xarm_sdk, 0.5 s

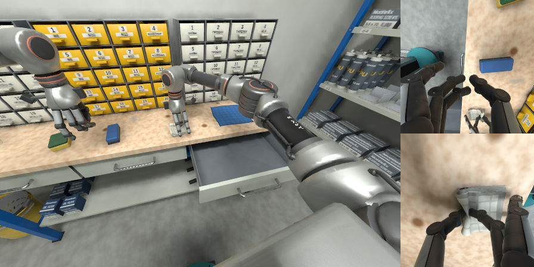R 690 -117 882, 1 0 -100, -100 -8 -1, 1, tips 0 -10 146, 23 86 142, 0 9 146, -23 89 139. L 621 224 1012, 0 1 -100, 99 -12 0, 7, tips 0 13 145, 23 -51 147, 0 -11 147, -23 2 139. Base. Camera 129 -29 1304, 70 -26 -66, -35 -94 0
right.set_servo_cartesian([690.2, -116.8, 881.9, -179.6, 0.2, -85.2])
right.set_gripper_position(9)
right.move_thumb(0.0, -10.4, 145.7)
right.move_index(23.0, 86.1, 141.8)
right.move_middle(0.0, 8.6, 145.6)
right.move_ring(-23.0, 88.6, 139.3)
left.set_servo_cartesian([621.3, 223.9, 1011.9, -180.0, -0.3, 83.4])
left.set_gripper_position(44)
left.move_thumb(0.0, 13.1, 145.3)
left.move_index(23.0, -51.2, 146.8)
left.move_middle(0.0, -11.2, 146.5)
left.move_ring(-23.0, 2.0, 139.2)
base.move(0.0, 0.0, 0.0)

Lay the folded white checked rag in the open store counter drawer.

right.set_servo_cartesian([647.1, -115.4, 954.8, -180.9, 1.4, -93.3])
right.set_gripper_position(0)
right.move_thumb(0.0, 2.3, 140.2)
right.move_index(23.0, 88.4, 139.8)
right.move_middle(0.0, -6.9, 138.9)
right.move_ring(-23.0, 78.6, 144.9)
left.set_servo_cartesian([621.4, 224.1, 1011.9, -180.0, -0.3, 83.4])
left.move_thumb(0.0, 12.5, 144.7)
left.move_index(23.0, -51.4, 146.9)
left.move_middle(0.0, -11.1, 146.6)
left.move_ring(-23.0, 1.4, 139.4)
base.move(0.2, 0.0, 0.0)
